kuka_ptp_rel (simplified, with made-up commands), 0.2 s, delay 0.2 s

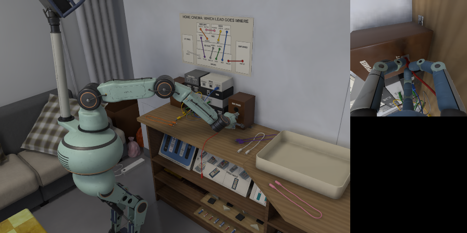R joints 46 75 55 100 59 87, 637 -414 78, 91 24 -35, -42 54 -73, 7, tips 0 -15 147, 7 5 136, -10 4 138. Torso joints 277. Base. Camera -703 -1300 923, 62 64 -45, 69 -72 -7

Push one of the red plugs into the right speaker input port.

GRIP(5.4)
SET_thumb({thumb_x 0.0, thumb_y -13.8, thumb_z -6.9})
SET_index({index_x 4.7, index_y 1.3, index_z 1.5})
SET_middle({middle_x -1.6, middle_y -0.7, middle_z -1.5})
